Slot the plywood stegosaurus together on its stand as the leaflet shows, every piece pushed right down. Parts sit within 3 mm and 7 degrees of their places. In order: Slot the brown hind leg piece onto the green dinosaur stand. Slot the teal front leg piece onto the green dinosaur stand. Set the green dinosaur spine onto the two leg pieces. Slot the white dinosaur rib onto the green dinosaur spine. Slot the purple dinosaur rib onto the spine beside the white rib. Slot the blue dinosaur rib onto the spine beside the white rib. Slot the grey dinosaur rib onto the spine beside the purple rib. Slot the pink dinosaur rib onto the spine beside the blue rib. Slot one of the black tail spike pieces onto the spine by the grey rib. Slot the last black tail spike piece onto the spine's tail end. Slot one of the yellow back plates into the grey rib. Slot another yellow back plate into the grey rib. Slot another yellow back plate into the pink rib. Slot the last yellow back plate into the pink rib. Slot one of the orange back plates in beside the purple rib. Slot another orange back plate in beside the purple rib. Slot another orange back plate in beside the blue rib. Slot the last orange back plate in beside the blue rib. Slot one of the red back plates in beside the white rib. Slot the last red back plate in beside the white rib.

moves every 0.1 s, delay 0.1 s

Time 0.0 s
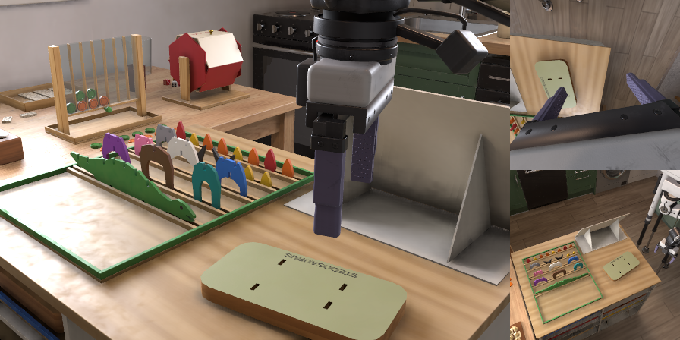C522 R525554366500600500461500408110e586521305

hold
R503499506500499500500e501492501
R509496515500498500500e502480503
R515493526500496500500e499476506
R520491536500495500500e493479509
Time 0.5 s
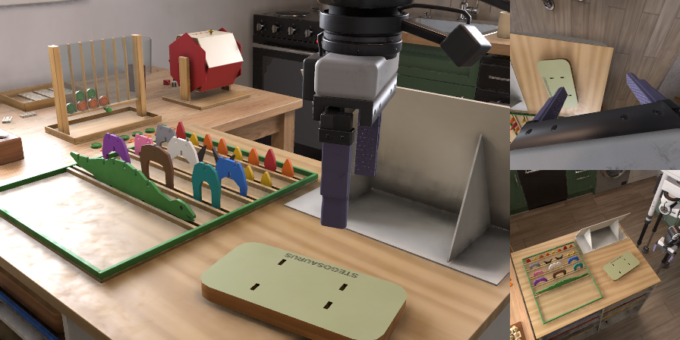C522 R527553370500600500463500407110e586518305

R523491543500494500500e487481513
R524491546500493500500
R525491547500492500500
R525492549501493500500
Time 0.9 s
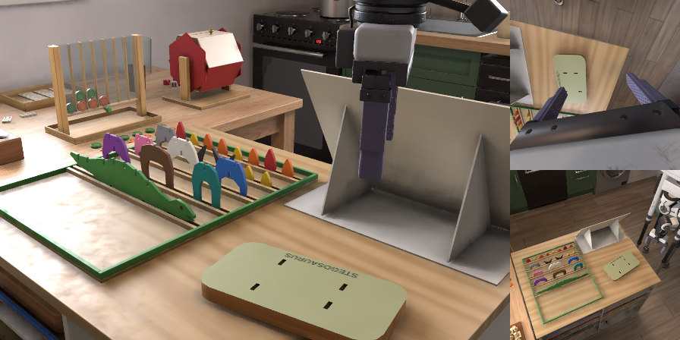C522 R536550388500600499472499404110e582509310

R525490550501493500500e475484526
R525488550501493499500e474483530
R526488549500493499500
R526489549500493500500e476481536
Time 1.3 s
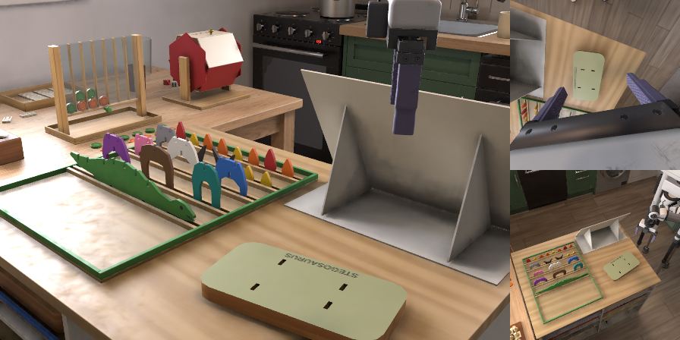C522 R546545408500600500482500402110e572502321

R526490549501493500500e470493539
R526491549501492500500e469497543
R526492549501492500500e469500547
R526492549500493500500e472499551
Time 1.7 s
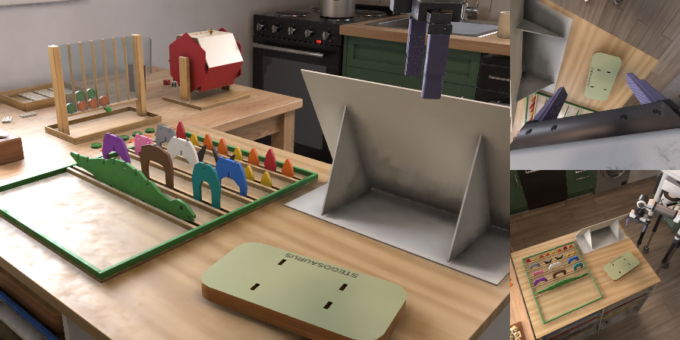C522 R557541428500600500493500400110e560496337

R526491549500493499500e474501555
R526491549500493499500e480498556
R527490549501493500500e483500558
R527489548501493500500e491494557
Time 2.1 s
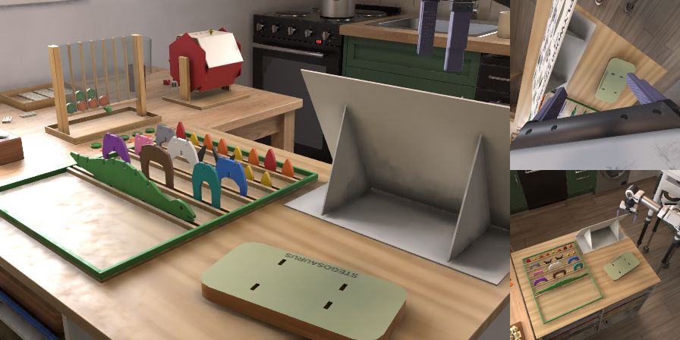C522 R568538449500600499503499400110e550496359

R527489549501492500500e494496559
R526490550500492500500e499496560
R527490551501493500500e504496560
R527490551501493500500e507501561
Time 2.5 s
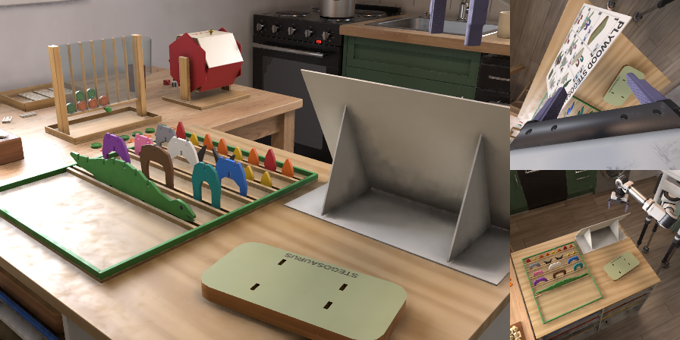C522 R579533469500600499514499401110e547494384

R527489549501493500500e511499558
R524490547500493500500
R521490542501494500500
R517492535501495500500e516496535
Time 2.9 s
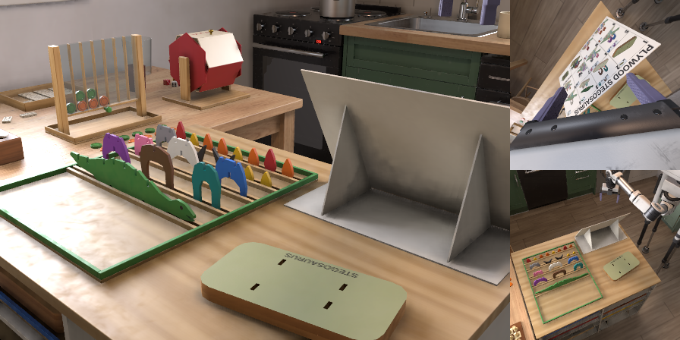C522 R589529489500600499524499403110e551492408

R513494526501496500500e510506530
R509496519501497500500e506510524
R505498511
R502499505
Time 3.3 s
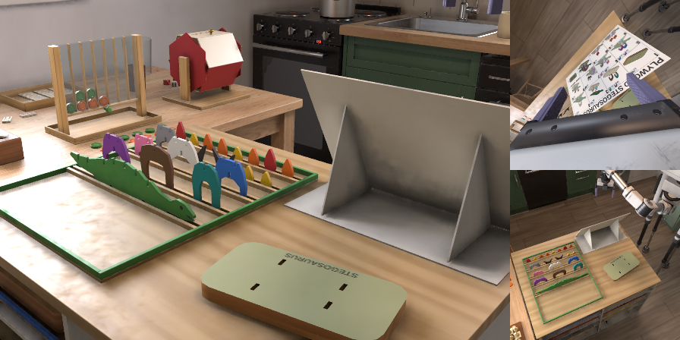C522 R594527499501600500530500404110e556493421

hold
R500500500
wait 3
B500501499
B501503498
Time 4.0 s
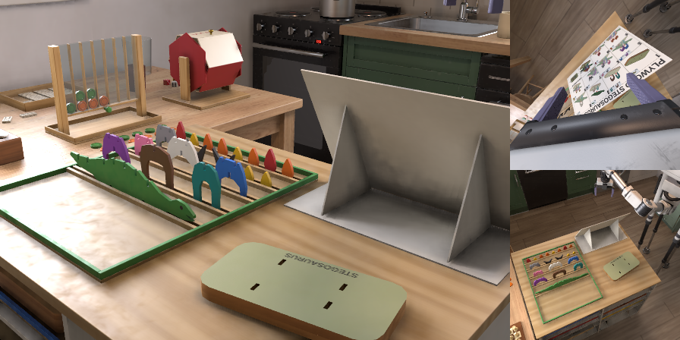C522 R595526500500600500529500404110e557494422

B501506497
B501509496
B501512495
B502514493
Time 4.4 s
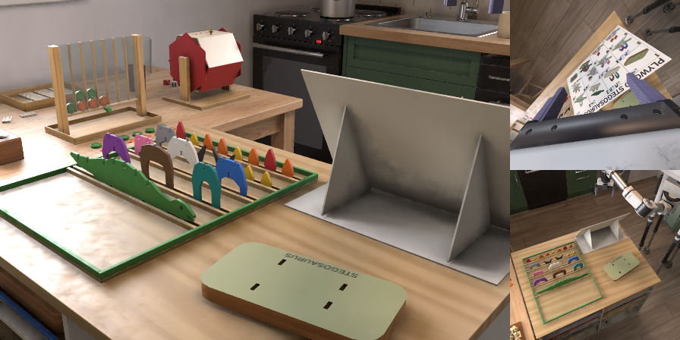C522 R595527499500600500529500404110e556494421

B503516492
B503518491
B503520490
B504522489
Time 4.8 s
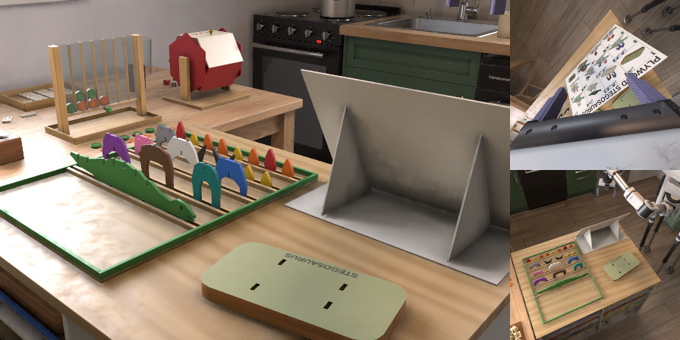C522 R594527495500600500527500404110e554494418

B504524488
B505527486
B505529485
B505531484
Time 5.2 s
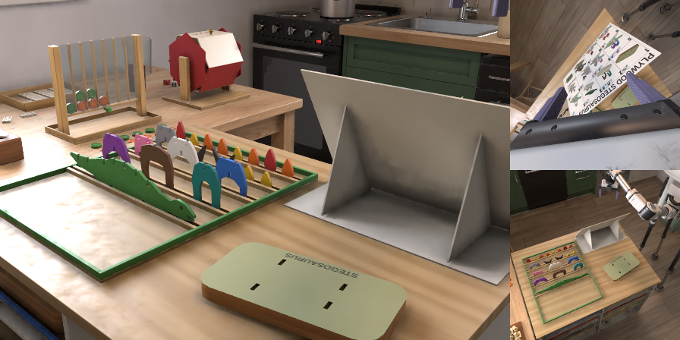C522 R594527490500600500523500403110e551494414

B505533484
B506535483
B506536482
B507537481
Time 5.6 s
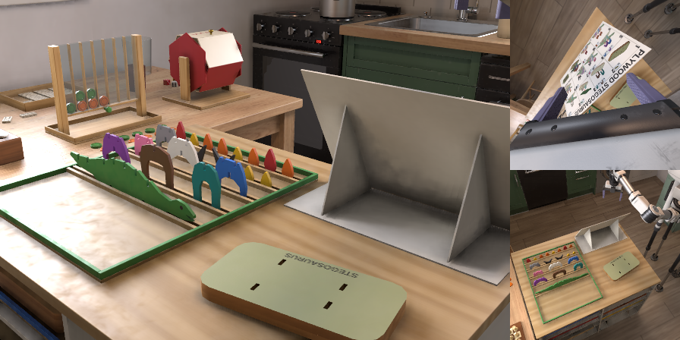C522 R593526482500600500519500402110e546494409

B507539480
B507541480
B507542479
B507543478
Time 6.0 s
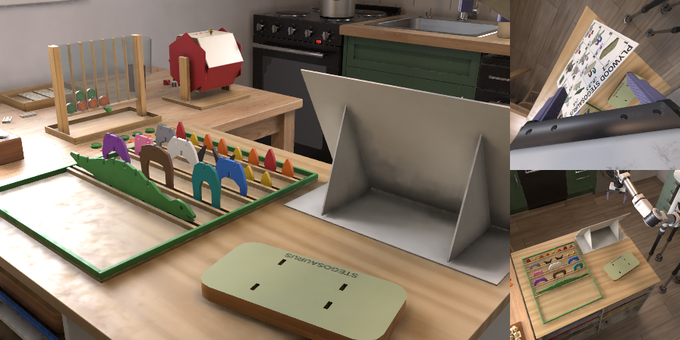C522 R591527474500600500513500401110e540494403

B508544477
B508546477
B508547477
B508547477
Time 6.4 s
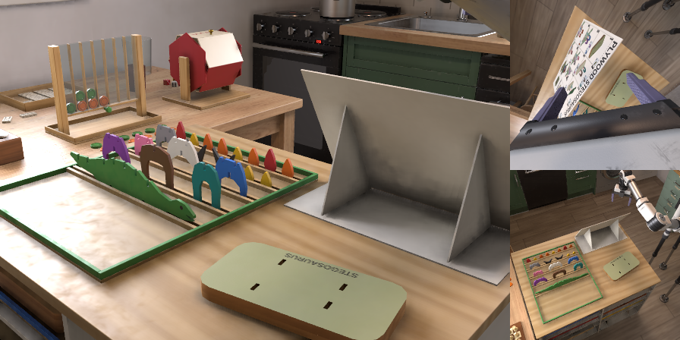C522 R588526464500600500507500400110e533494397

B508547476
B509548476
B509549476
B509549476
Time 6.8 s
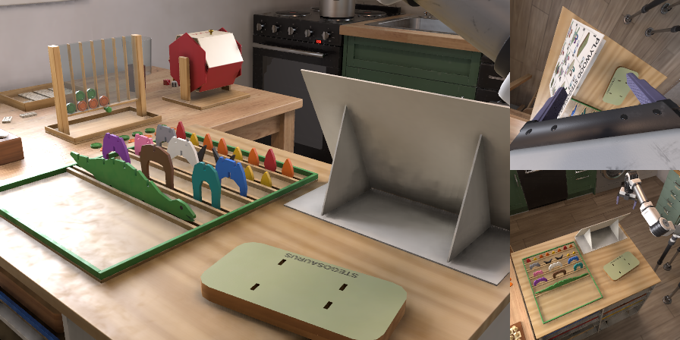C522 R585526454500600500500500400110e525494390

B508549475
B508548475
B508548475
B509548476
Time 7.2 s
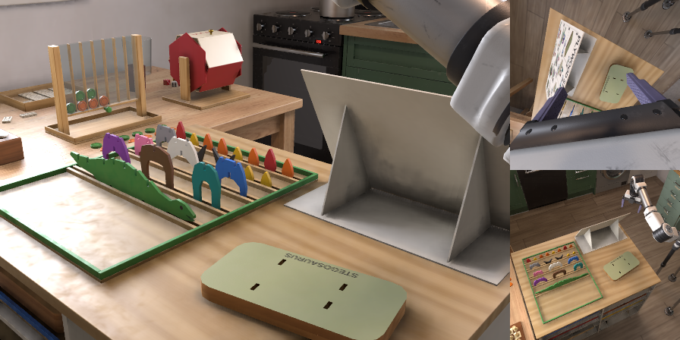C522 R580526443500600500493500400110e517494384

B509549476
B508548476
B508547476
B508546477
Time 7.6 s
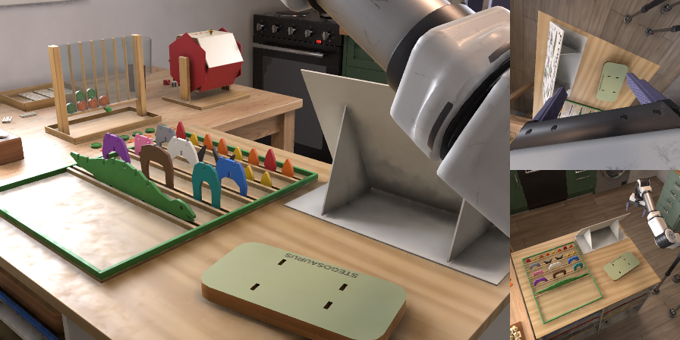C522 R575526433500600500486500401110e507494379

B508545478
B508544478
B508544478
B507543478
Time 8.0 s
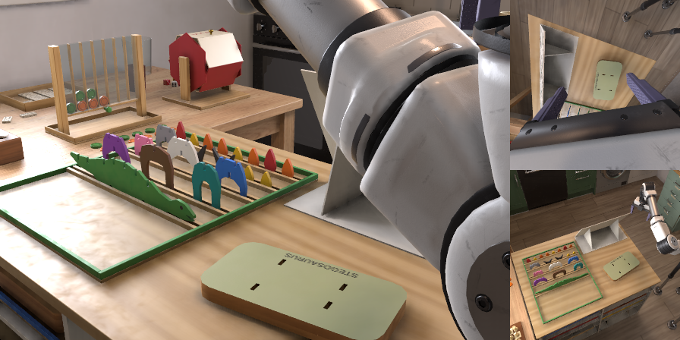C522 R569526424500600500480500402110e499494374

B507541479
B507539480
B506538481
B506536482
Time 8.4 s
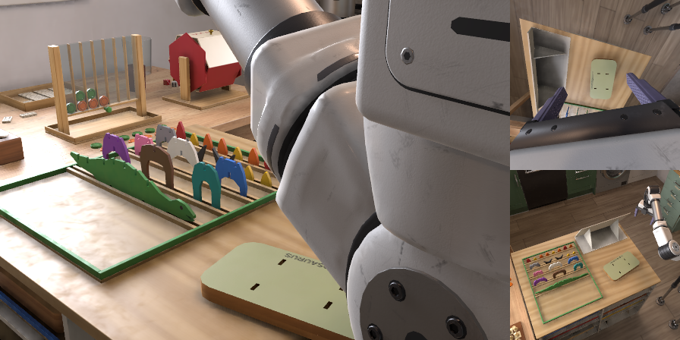C522 R564526416500600500474500404110e490494371

B506534483
B506533484
B505531485
B504529485
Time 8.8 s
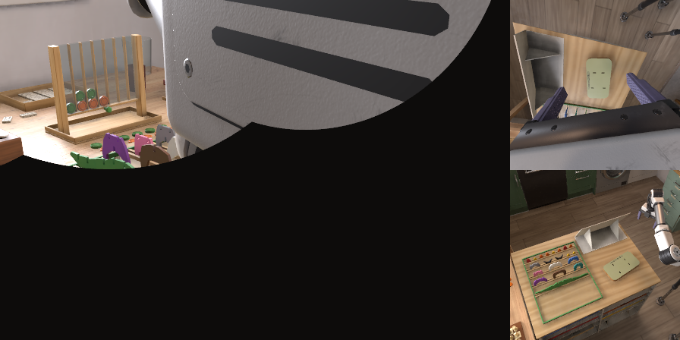C522 R559526410500600500469500405110e483494368

B504527486
B504525487
B504522489
B504520490
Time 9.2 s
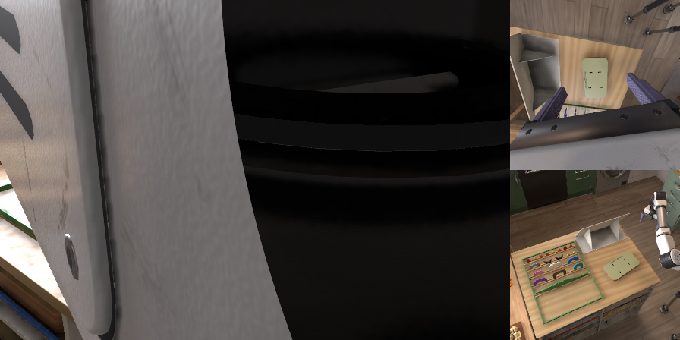C522 R555526405500600500465500406110e478494367

B503518491
B502516492
B502514494
B502511495
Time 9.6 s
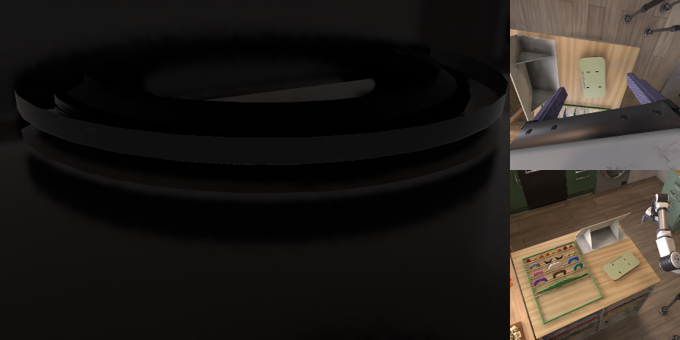C522 R552526402501600500463500407110e474494366

B502509496
B501506496
B500504498
hold
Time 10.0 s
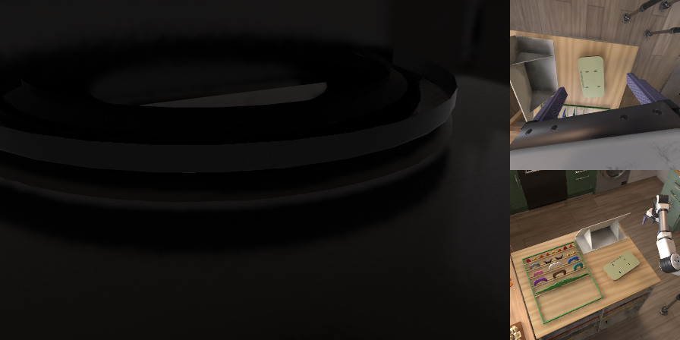C522 R551526401501600500461500408110e472494365

B501501499
B502503497
B504506495
B505509493
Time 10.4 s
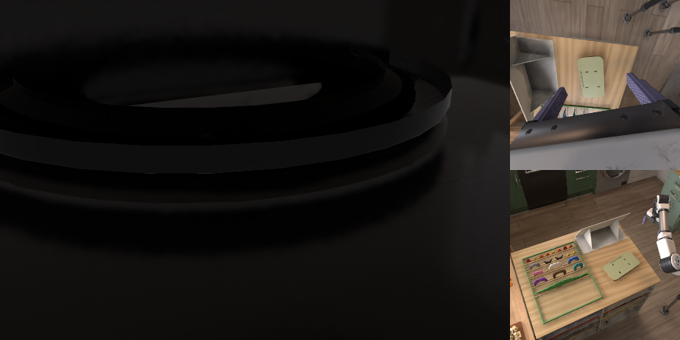C522 R551526401500600500461500408110e471494365

B506512491
B507514489
B508516487
B510518485
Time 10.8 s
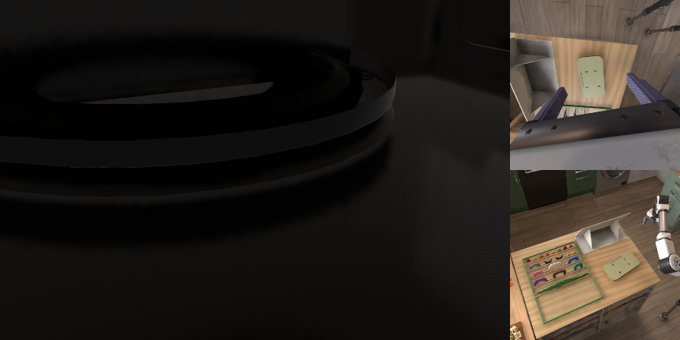C522 R550526400500600500459500409110e470494367

B511521483
B512523482
B513525480
B515526478
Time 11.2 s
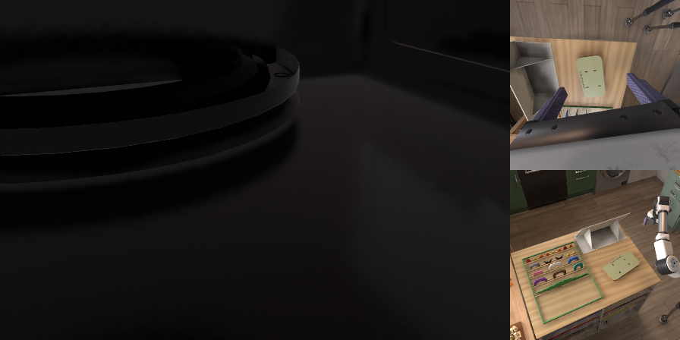C522 R548526399500600500455500411110e466494369

B516528476
B517531475
B518533474
B519534472
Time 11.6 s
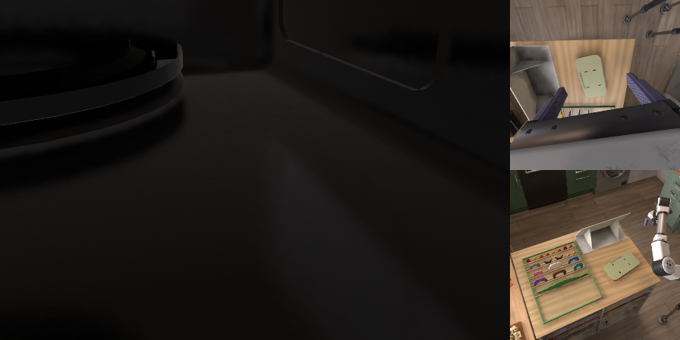C522 R546527398500600500449500414110e462494374

B520536471
B521538469
B522539468
B523540467
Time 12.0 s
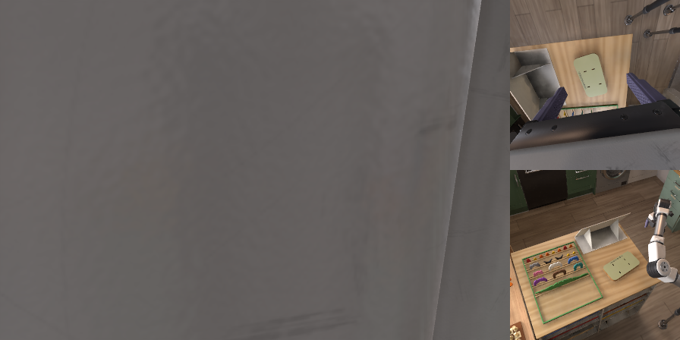C522 R542527397500600500442500419110e457494380

B523541466
B524543465
B524544464
B525545464
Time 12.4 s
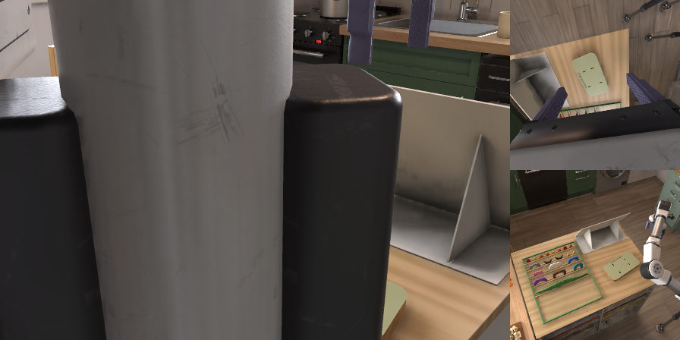C522 R538526396500600500434500425110e452494387

B526545463
B527546462
B527547461
B527548461
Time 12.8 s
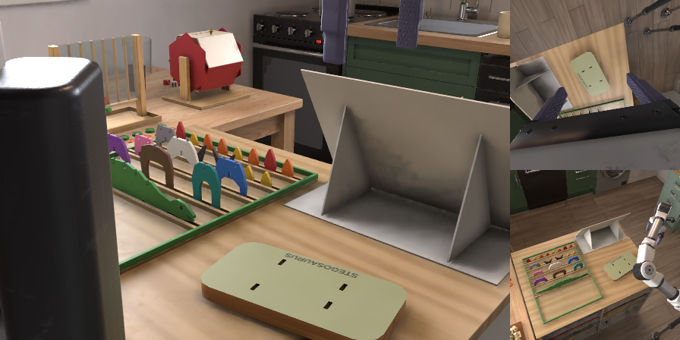C522 R533526395500600500427500432110e447494395

B527548461
B527548461
B527548461
B527548460
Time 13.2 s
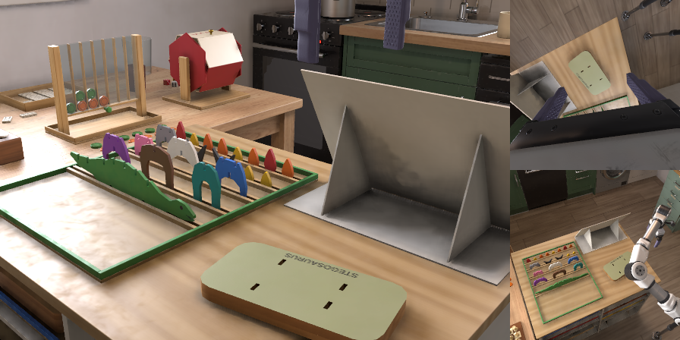C522 R528526395500600500419500441110e442494405

B527548460
B527547461
B527547462
B527547462
